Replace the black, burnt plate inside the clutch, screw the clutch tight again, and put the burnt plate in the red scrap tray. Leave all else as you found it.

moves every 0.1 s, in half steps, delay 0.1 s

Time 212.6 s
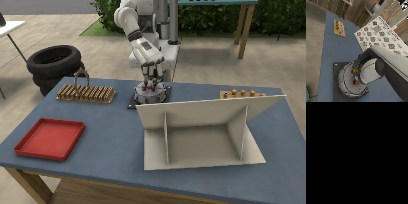C540 R494630456499600498572500431009t520552676i534581677m508583678r486561580l469559572e484515566

R499498496503410497500
R499498496503402497500
R501498496505394497500
R501498496504392499500
R503498497504408499500
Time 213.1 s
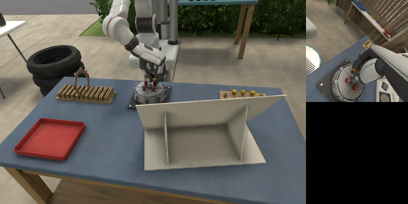C540 R494631456499600497599501515009t520552676i534581677m508583678r486561580l469559572e479521542

R502498499506446500500t501523492i497491497m500488495
hold
R502498501504500499500
R502498501
hold
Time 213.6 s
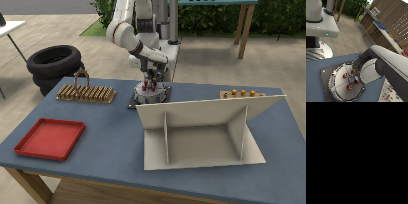C540 R494631455500600499588500548009t520552676i533581677m508583678r486561580l469559572e479526530

Rt500515495i499494498m500492497
R501498502t500504499i500499499m500498499
Rt500499500i500501500m500501500
Rt500499500i500502500m500501500
Rt500499500i500502500m500502500
Rt500499500i500502500m500502500
Rm500502500
Rt500499499
R499496504500514500500
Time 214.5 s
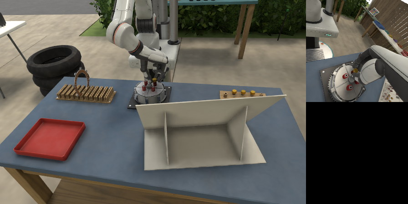C540 R494631456500600500588500548016t520548676i534585677m508586678r486561580l469559572e479526530

R499488504500554500500
R499480504498592501500
R498480506498608501500t500500501r500499502l500499502
R498486506498608499500t501499501i500501500r500496505l500498505
R499492504496600499500i500502501r500497509l501497508
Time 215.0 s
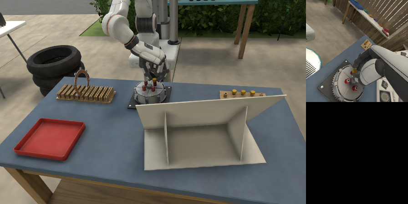C540 R494628456499600501600501491018t520547676i534585677m508586678r486561580l469559572e479520544

R501496504496594501500m501501500r500500506l501499505
R501496504496580501500r500500504l501500503
R499496504495562503500r500500503l500500502
R499498502495556503500r500500503l500500502
R501498502495554503500r500500503l500500502
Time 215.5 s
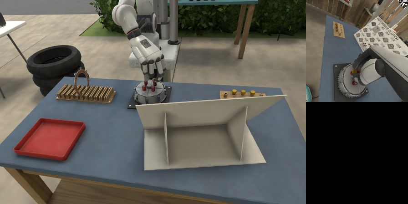C540 R494627456501600501564501423020t521546676i534587678m509587678r486558590l469556580e484515568

R499498502498546501500r500500503l501500502
R499496502498536501500r500499502l501500502
R500498500498530501500
R502498501498528501500l500499501
R499500502499528502500
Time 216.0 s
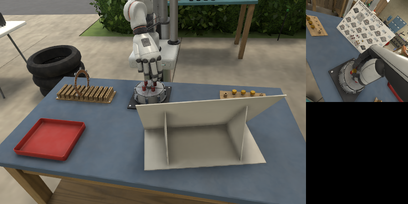C540 R494627456501600500528500404020t521546676i534587678m509587678r486557594l470556584e485515578

R499498502499528502500
R500496500499528502500
R500498500499530502500
R500500500499530502500
R500500500499530502500
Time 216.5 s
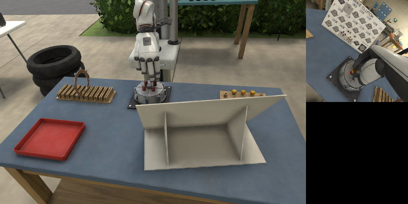C540 R495627457501600500501500400020t521546676i534587678m509587678r486557594l469555584e485516582

R500498500499530502500
R499498502501530502500
R499500502501530502500
R498500499499530502500
R498500499500534500500
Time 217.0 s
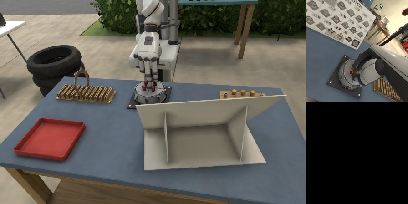C540 R495627457500600500473500404020t521546676i534587678m509587678r486557594l469555584e483516581

R500500500500550500500
R501498498499568502500
R501498498501578502500
R501500498502590501500
R500502500502600501500
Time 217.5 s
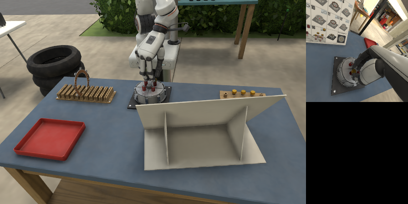C540 R495627456501600499428500431020t521546676i534587678m509587678r486557594l469555584e485515571

R500502500504608501500
R500502500504608501500
R501504498504608501500
R498504499504610499500
R498504501502608499500
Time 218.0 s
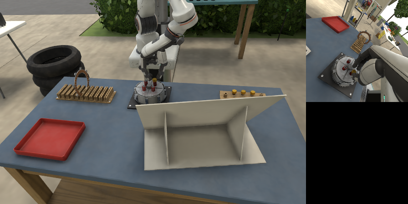C540 R495627456500600498403500523020t521546676i534587678m509587678r486557594l469555584e496521543

R498502501503608497500
R498502501501610496500
R498502501501612496500
R497504503501610496500
R497508503501608496500
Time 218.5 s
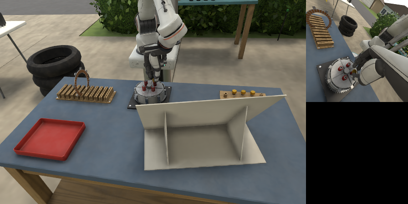C540 R495627455498600499470501595020t521546676i534587678m509587678r486557594l469555584e494531523

R497512503499610496500
R497514503497598495500
R499506502497560495500
R499500502
hold
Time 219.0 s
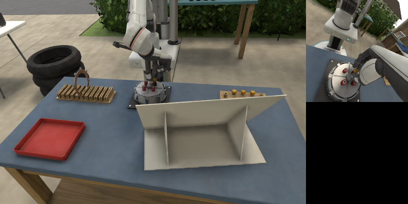C540 R494631456498600501553501585020t521546676i534587678m509588678r486557594l469555584e484531521

hold
R502498501t500502500i500497500m500497500
Ri500497499m500498499l501500500
Rt500501500i500497500m500498500
Rt500504500i500495500m500495500
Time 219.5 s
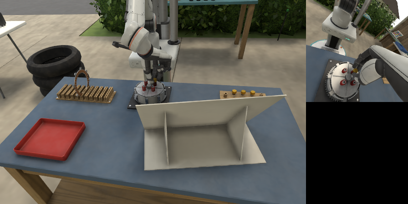C540 R494630455500600500554500584016t521548676i534585678m509585678r486557594l470555584e484531522

hold
R499498502500492500500t501500500i499498499m500499500
R499498502500454500500t501505498i499497498m499498498r500500499l500500499
R501500502500414500500t501510497i499495498m499496498r500500496l500501497
R501500502500396500500t501514496i499493498m500494497l501501496
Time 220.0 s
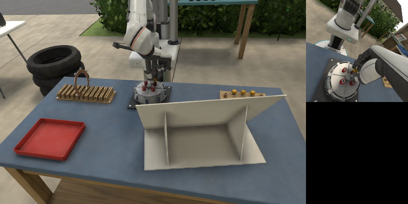C540 R494630455500600499541501591013t522548677i534582678m509583678r486557593l470555584e485532521

R501498502501392502500t500513496m500495498r500500496l501501496
R501498502501388502500m500495498r500500496l501501497
R501498502501390502500t500513496r500500496l500501497
R501498504501392502500r500501496l500501497
R501498504499390504500r500501496l500501497
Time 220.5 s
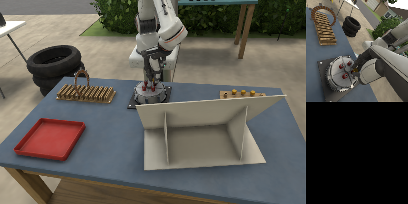C540 R495631455502600499445501583011t522550676i534581678m509583677r486557587l470557578e496529525

R498498506499392502500
R498498506499392502500m500494498r499501496l500501497
R498498506499390502500
R496498505498390501500
R496498505498392499500r500502499l500501499
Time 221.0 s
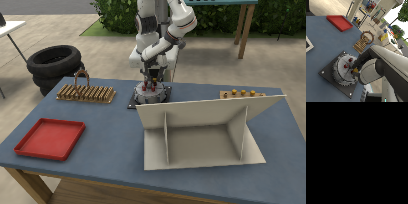C540 R495630456500600500401500485011t522550676i534581678m509582678r486558581l469559573e492518554

R496498505498394499500
R496498505498406499500
R496498505498416499500r499502499
R497500503499426498500
R497500503499446498500
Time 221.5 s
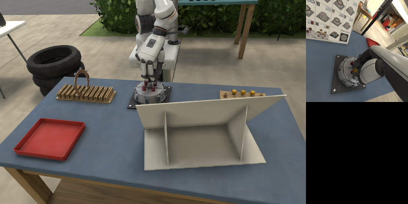C540 R495630456500600501444500417011t522550676i534581678m509582678r486560580l469560572e485515573

R497500503498464499500
R497500503498470499500
R497500503499472498500
R497500503499474498500
R497500503501472498500
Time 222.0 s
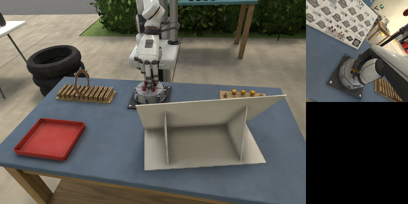C540 R495630456500600500482500402011t522550676i534581678m509582678r485561579l469560572e484516579

R497500503501472498500
R498500501501472498500t499512496
R498500501499474498500
R498500501499474498500
R497500503500474500500
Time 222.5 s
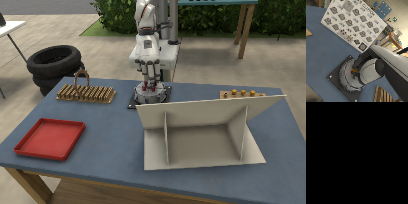C540 R495630456500600500505500400011t522550676i534581678m509582678r485561579l469560572e485516579

R498500501500474500500
R498500501501474498500
R498500501501472498500
R498500501501472498500
R498500501501470498500
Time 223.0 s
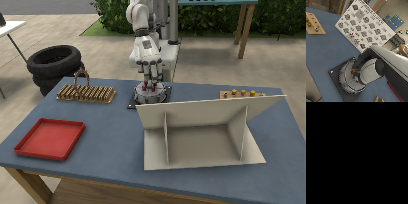C540 R494630456499600499530500405011t522550676i534581678m509582678r485561579l469560572e485515576

R498500501501462498500
R498498499501452498500
R498498499501446498500
R498498499501442498500
R498498499501426498500
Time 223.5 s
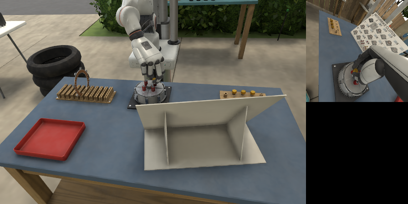C540 R494630456499600499564500423011t521550676i534581678m509582678r485561579l469560572e484515567

R498498499503412497500
R499498498503400497500
R499498498502394499500
R501498498504390499500
R501498498504394499500
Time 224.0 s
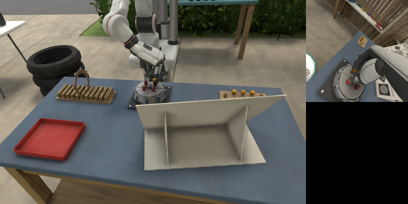C540 R494630456500600497600500497011t521550676i534581678m509583678r485561579l469560572e479520544

R501498498504428499500
R500498500504472501500
hold
hold
R499498502t499507498i499497499m500496498
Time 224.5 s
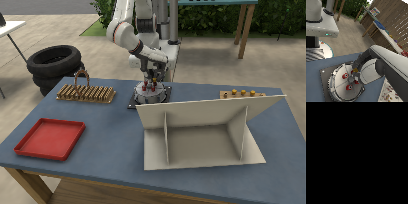C540 R494630455500600499588501548011t521550676i534581678m509583678r485561579l469560572e479526530

Rt500501500i500499500m500499500
Rt500499500i500501500m500501500
Rt500499500i500502500m500502500
Rt500498500i500502500m500502500
Ri500502500m500502500
Rt500498500i500502500m500502500
Rt500500499
Rt500501500i500502500m500501500r501497504l501497504
R499496504500508500500t500500501i499502500r501495506l502495505
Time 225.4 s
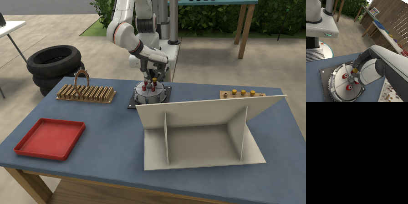C540 R494630455500600499588500548019t521546676i534585678m509586678r485561579l469560572e480526530

R499490504500546500500t500499501r500500507l500498505
R496482505500586500500r500499505l500499503
R498480506498604499500l500500502
R498484506496610499500r500500503l501500502
R501492504496602501500r500501504l501500502
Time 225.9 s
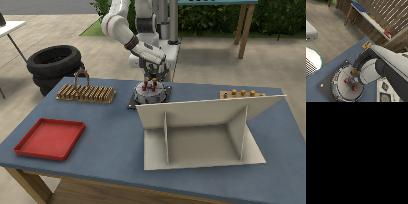C540 R494628456500600501600500496020t521546677i533587678m509587678r486557588l469556579e479520543

R501496504496594501500r500500503l501500502
R501496504496582501500r500500503l500500502
R499496504496568501500r500499502l500500503
R501496502496558501500
R501498502497554503500l501500502
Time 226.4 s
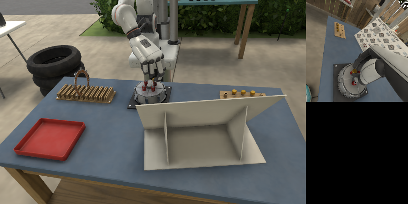C540 R494627456501600501565500424020t521546677i533587678m509587678r486557593l469556583e484515568

R501498502497546503500
R499498502498538501500
R499498502498530501500
R500498500499528502500
R502498501499528502500
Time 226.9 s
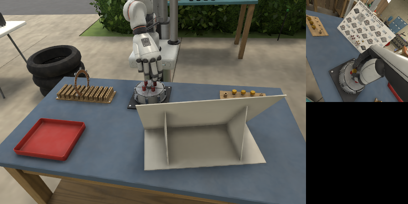C540 R494627457501600500529500404020t521546677i533587678m509587678r486557594l470556584e485515578

R500498500499528502500
R499498502499528502500
R499498502499528502500
R500500500499530502500
R500500500499530502500
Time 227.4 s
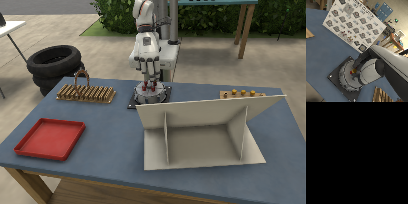C540 R495627457501600500502500400020t521546677i533587678m509587678r486557594l470556584e485516582

R500500500499530502500
R499498502499530502500
R500498500499530502500
R500498500499530502500
R500500500500532500500
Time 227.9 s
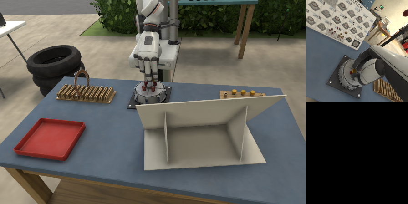C540 R495627457501600499474500403020t521546677i533587678m509587678r486557594l470556584e483516581

R500500500502546501500
R500500500501564502500
R501498498499578502500
R501500498499588502500
R499502498502598501500
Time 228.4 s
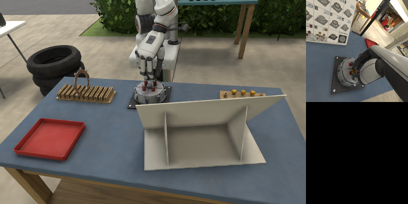C540 R495626456501600499430500428020t521546677i533587678m509587678r486557594l470556584e485515572

R501502498504604501500
R500502500504606501500
R500502500504610499500
R500504500502610499500
R498504501502610499500
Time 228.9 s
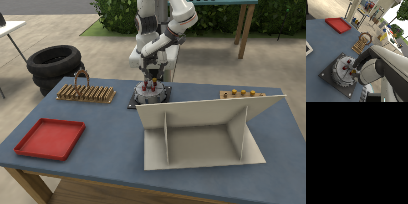C540 R495626456500600498402500518020t521546677i533587678m509587678r486557594l470556584e495520545

R498502501503610497500
R498502501503608497500
R498502501503610497500
R498504501501608496500
R497506503499610496500
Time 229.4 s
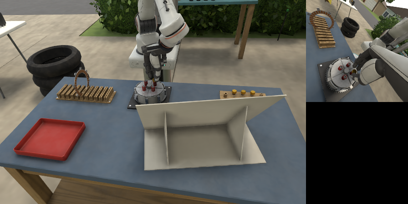C540 R495627455498600499465500594020t521546677i533587678m509587678r486557594l470556584e494531523

R496512505499608496500
R497516503499604496500
R498510501497566495500
R499500502497524495500
R501496502497504495500
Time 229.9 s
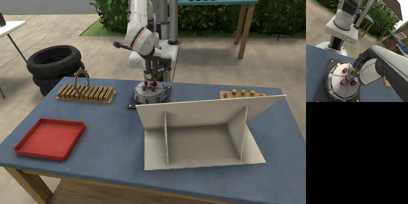C540 R494631455498600501552500585020t521546677i533587678m509587678r486557594l470556584e484532521

hold
Rt500503500i500497500m500497500
Rt500504499i500498499m500498499
R501498502t500502500i500498500m500498500
Ri500495500m500495500
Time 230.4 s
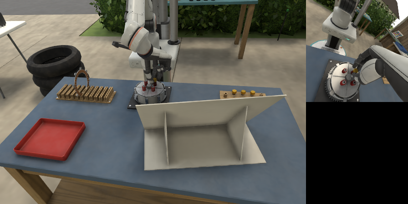C540 R494630455500600500554500584016t521548677i533585678m509585678r486557594l470556584e484531522

R501498502500494500500i500496500
R499498502500458500500m500499500
R499500502498416499500t500507498m500498498r500500499l500500499
R502500501500396500500t501512497i499497499m499496498r500500496l500500497
R502498501501392502500t501515495i499495498m499494497l501500496
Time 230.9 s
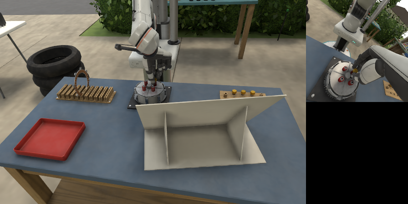C540 R495630455501600499525501597014t522548677i534582678m509583678r486557594l470556584e487532520

R501498502501390502500i499494498r500500496l501501496
R501498504501390502500i499493498m500493497r500500496l501501496
R501498504499390502500r500500496
R499498504499390502500t500514496m500494498r500501496l500501497
R499496504499390504500r499501496l500501497
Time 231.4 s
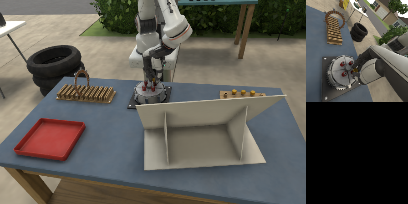C540 R495630456502600499430502571011t522550676i534582678m509582677r487557587l470557578e497527529

R499496504499390504500
R497498503499390502500r499501497l500501497
R497498503500390500500
R497498503498392499500t500514496r500502498l500501498
R497498503498394499500
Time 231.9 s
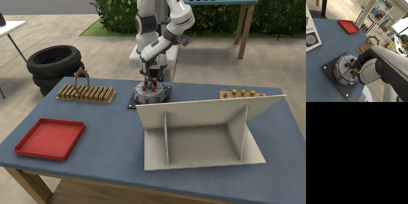C540 R495630456501600501403501477011t522549676i534581678m509581678r486558581l469559573e492518553

R496498505498404499500r500502498
R497498503498418499500
R497500503499426498500
R497500503497442497500
R497498503496462499500
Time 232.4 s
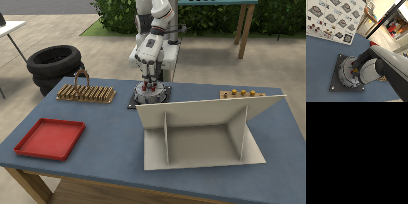C540 R495630456500600501454501411011t522550676i534582678m509582678r486560580l469559572e484515575

R497500503498472499500
R498500501499472498500
R497500503499472498500
R497500503501472498500
R498500501501472498500
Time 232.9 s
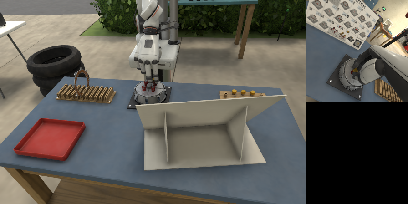C540 R495630456500600500484500401011t522550676i534582678m509582678r486560580l469559572e484516580

R498500501500472500500
R499500502500472500500
R498500501501474498500t499513496i498492497r499501499
R498500501499474498500
R499500502499474498500
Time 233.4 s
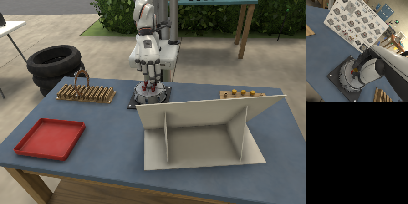C540 R494630456500600500509500400011t522550676i534582678m509582678r486560579l469559572e485516579

R498500501501474498500
R498500501501474498500
R498500501501472498500
R498498501501470498500
R499500502501462498500
